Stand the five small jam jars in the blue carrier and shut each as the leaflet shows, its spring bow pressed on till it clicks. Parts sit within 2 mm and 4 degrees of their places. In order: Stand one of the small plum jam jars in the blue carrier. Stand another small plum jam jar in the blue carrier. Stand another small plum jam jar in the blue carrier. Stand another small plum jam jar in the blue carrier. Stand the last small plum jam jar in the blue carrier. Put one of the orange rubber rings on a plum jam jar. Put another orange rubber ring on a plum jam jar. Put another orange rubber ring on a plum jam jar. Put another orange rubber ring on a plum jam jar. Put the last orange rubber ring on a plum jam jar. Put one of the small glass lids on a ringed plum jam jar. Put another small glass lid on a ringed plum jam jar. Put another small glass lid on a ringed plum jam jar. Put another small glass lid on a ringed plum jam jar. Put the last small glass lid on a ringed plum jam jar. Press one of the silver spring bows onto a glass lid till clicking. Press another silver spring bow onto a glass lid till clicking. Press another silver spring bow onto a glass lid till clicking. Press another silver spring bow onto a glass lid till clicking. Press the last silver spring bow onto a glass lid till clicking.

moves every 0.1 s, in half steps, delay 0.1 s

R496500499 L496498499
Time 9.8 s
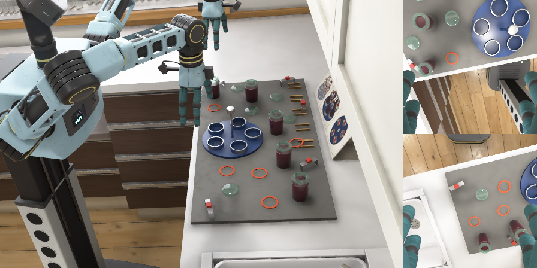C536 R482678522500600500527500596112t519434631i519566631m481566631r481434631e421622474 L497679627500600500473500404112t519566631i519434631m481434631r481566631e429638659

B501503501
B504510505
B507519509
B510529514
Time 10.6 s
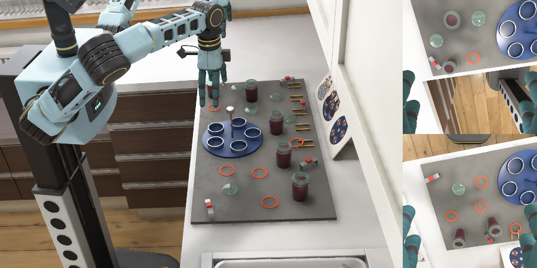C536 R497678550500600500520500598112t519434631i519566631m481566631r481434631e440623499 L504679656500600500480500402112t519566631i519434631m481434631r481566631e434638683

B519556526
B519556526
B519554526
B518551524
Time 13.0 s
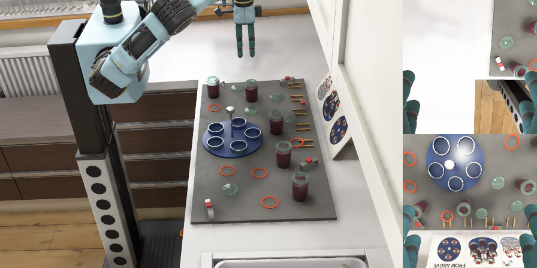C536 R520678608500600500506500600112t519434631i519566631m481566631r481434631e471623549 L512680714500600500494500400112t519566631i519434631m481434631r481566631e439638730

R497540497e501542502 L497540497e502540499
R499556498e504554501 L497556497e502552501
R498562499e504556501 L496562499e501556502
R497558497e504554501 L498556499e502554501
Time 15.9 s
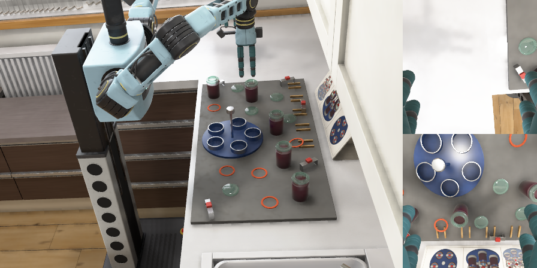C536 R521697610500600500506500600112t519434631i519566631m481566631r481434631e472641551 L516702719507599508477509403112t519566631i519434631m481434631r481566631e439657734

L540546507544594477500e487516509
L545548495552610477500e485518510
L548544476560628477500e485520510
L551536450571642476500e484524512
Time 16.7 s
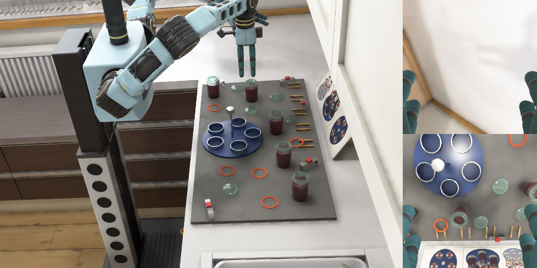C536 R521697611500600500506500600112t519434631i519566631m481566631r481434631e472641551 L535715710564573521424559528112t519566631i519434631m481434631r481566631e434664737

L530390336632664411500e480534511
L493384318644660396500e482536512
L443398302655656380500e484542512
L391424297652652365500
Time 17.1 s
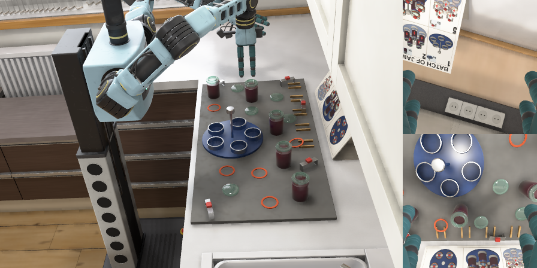C536 R521697611500600500506500600112t519434631i519566631m481566631r481434631e472641551 L542698683592532478517515597112t519566631i519434631m481434631r481566631e430669739

L351454307633646360500
L330486332602640374500
L326514368578632401500e533570509
L336544408572624426500e549562503
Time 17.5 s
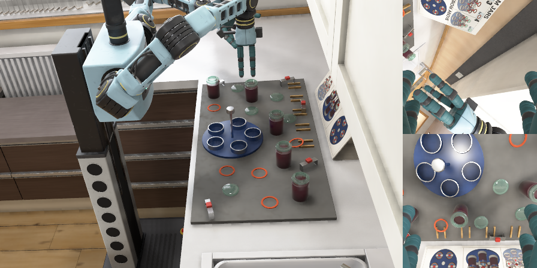C536 R521697610500600500506500600112t519434631i519566631m481566631r481434631e472641551 L516687645552511415547413517112t519566631i519434631m481434631r481566631e430679741

L352574448576614440500
L379598488583602446500e564540494
Re502500501 L409608523588590451500e565524491
L440606554591578456500e564512486
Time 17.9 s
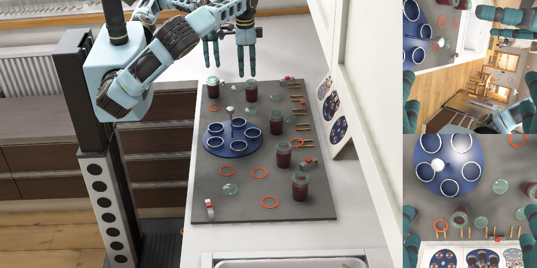C536 R521697611500600500506500600112t519434631i519566631m481566631r481434631e472641551 L490701636501544410502410456112t519566631i519434631m481434631r481566631e438686741

Re502504501 L467598576596568460500e564496484
L492582593597558462500e560486483
L513554597590544466500e554480484
L522532595580532472500e546478481
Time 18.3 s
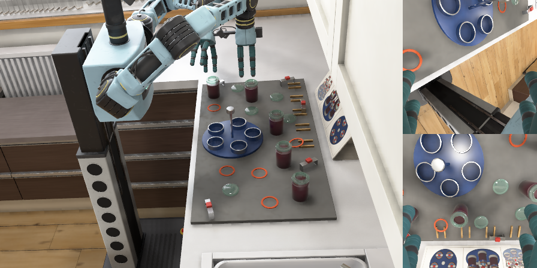C536 R521697611500600500506500600112t519434631i519566631m481566631r481434631e472642551 L484717648487581443464442427112t519566631i519434631m481434631r481566631e446686739

R497498497 L527514586571524476500e537476487
L525502575560516479500e531478486
L521494560548510484500e526480486
L516492542536506489500e522484489
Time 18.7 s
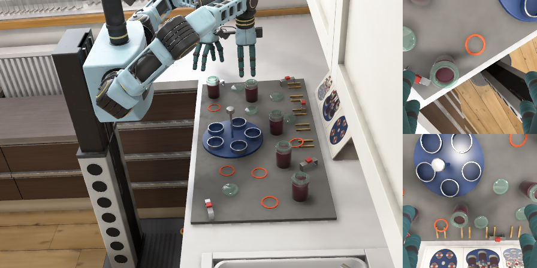C536 R521697610500600500506500600112t519434631i519566631m481566631r481434631e472641551 L489722666496599487444487418112t519566631i519434631m481434631r481566631e452681736

L510494523522502494500
L504496509
hold
hold
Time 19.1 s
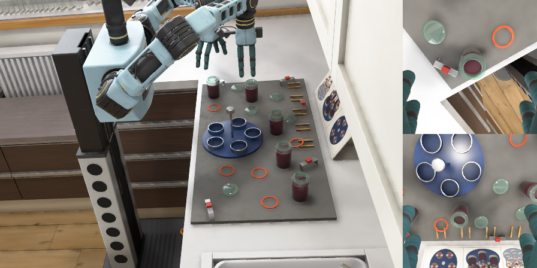C536 R521697610500600500506500600112t519434631i519566631m481566631r481434631e472642551 L491721671500600499442499418112t519566631i519434631m481434631r481566631e454680736

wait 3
L497498497
hold
hold
L497498497
hold
hold
R503506480500492500500t500508500i500492500m500492500r500508500 L515506492501494498500t500492500i500508500m500508500r500492500
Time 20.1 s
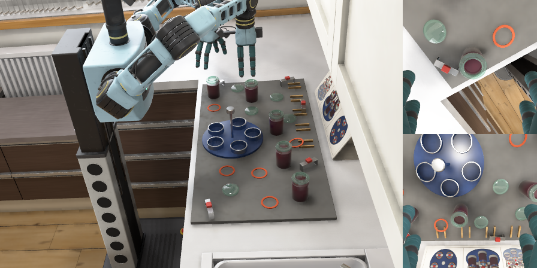C536 R521697610500600500506500600112t519434631i519566631m481566631r481434631e472642551 L491721671500600500442500418112t519566631i519434631m481434631r481566631e454680736

R508514461500484500500t500512500i500488500m500488500r500512500 L534516482501486498500t500488500i500512500m500512500r500488500
R518526434500474500500t500511500i500489500m500489500r500511500 L561530473501474498500t500489500i500511500m500511500r500489500
R525534416500466500500t500511499i500490499m500490499r500510499 L580540464500466500500t500489500i500511500m500511500r500489500
R530540403500460500500t500511500i500489500m500489500r500511500 L596550458500458500500t500489500i500511500m500511500r500489500
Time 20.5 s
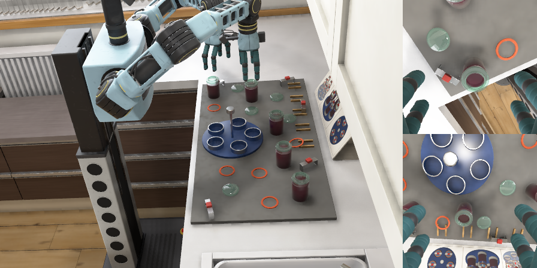C536 R523700603500600500495500600092t519447631i519554632m481554632r481446632e472643547 L498724668500600500451500413092t519554631i519446631m481446631r481555631e459680733

R532542395500456500500t500511500i500489500m500489500r500511500 L603552457501456498500t500489500i500511500m500511500r500489500
R531544392498454499500t500512500i500488500m500488500r500512500 L603548457501456496500t500489500i500511500m500511500r500489500e571502443
R531542392498454499500t500505500i500489500m500489500r500511500 L596538460501458496500t500491500i500511500m500511500r500489500
R531542392498454499500t500505500i500496500m500496500r500504500 L579526467501466496500t500496500i500504500m500504500r500496500
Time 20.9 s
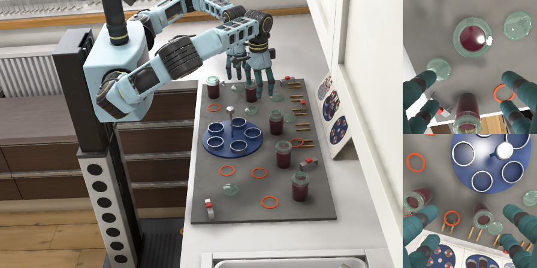C536 R530708585500600500468500595064t519461631i519541631m481541631r481459631e473648535 L516733661499600500475500403065t519540631i519458632m481458632r481542631e472681725

R532542390500456500500t500503500i500496500m500496500r500504500 L561516475499474496500t500497500i500504500m500504500r500496500
R532544390498456499500t500506499i500493499m500493499r500507499 L535508485499484496500t500497499i500504499m500504499r500496499
R531544392499454498500t500501500i500497500m500497500r500503500e496532460 L515502492t500492498i500512498m500512498r500488498
R532544395499454498500t500506499i500491499m500491499r500509499 Lt500497499i500504499m500504499r500496499
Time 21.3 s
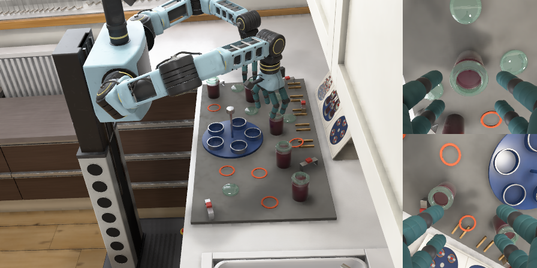C536 R537716564500600500441500580052t519466631i519534631m481534631r481466631e472656522 L527736656500600500490500400051t519533630i519466631m481466631r481534631e479681717

R532542395498454499500t500499500i500501500m500501500r500499500 Lt500502500i500499500m500499500r500501500
R533542393498454499500 Lt500504501r500504501
R534544391498454499500
R534546391498456499500
